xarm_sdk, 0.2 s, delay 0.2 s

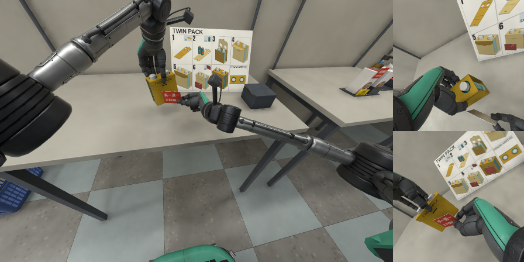R 623 -53 91, 45 83 -32, 87 -49 -6, 0, tips 18 45 122, 19 55 125, 7 45 62, -10 43 56, -22 42 51. L 698 10 155, -13 -5 -99, -93 -35 14, 44, tips 15 -15 124, 21 -74 125, 4 -74 125, -12 -74 122, -28 -70 109. Base. Head -12 32. Camera 193 -18 375, 68 -17 -72, -19 -98 5
right.set_servo_cartesian([622.7, -52.6, 91.3, -169.4, -70.8, 50.5])
right.set_gripper_position(0)
right.move_thumb(17.6, 45.3, 122.4)
right.move_index(18.6, 55.0, 124.5)
right.move_middle(6.8, 44.7, 62.3)
right.move_ring(-10.0, 43.2, 55.8)
right.move_little(-21.9, 41.8, 51.0)
left.set_servo_cartesian([698.4, 10.5, 154.7, 172.1, -0.1, -69.1])
left.set_gripper_position(393)
left.move_thumb(14.9, -14.9, 124.3)
left.move_index(21.1, -74.5, 125.4)
left.move_middle(4.4, -74.1, 124.8)
left.move_ring(-12.0, -74.1, 121.9)
left.move_little(-27.8, -70.2, 109.5)
base.move(0.0, 0.0, 0.0)
head.move(-11.5, 32.0)

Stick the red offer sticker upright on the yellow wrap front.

right.set_servo_cartesian([637.7, -47.0, 92.5, -169.1, -66.8, 46.1])
right.set_gripper_position(2)
right.move_thumb(20.9, 59.5, 115.7)
right.move_index(19.4, 40.2, 118.1)
right.move_middle(6.8, 44.2, 62.7)
right.move_ring(-10.3, 42.6, 56.0)
right.move_little(-21.4, 41.4, 51.0)
left.set_servo_cartesian([698.2, 10.3, 155.5, 172.1, -0.1, -69.1])
left.set_gripper_position(265)
left.move_thumb(15.9, -35.9, 120.3)
left.move_index(21.5, -65.1, 123.4)
left.move_middle(4.6, -65.7, 122.3)
left.move_ring(-11.4, -71.4, 120.9)
left.move_little(-27.9, -70.2, 109.5)
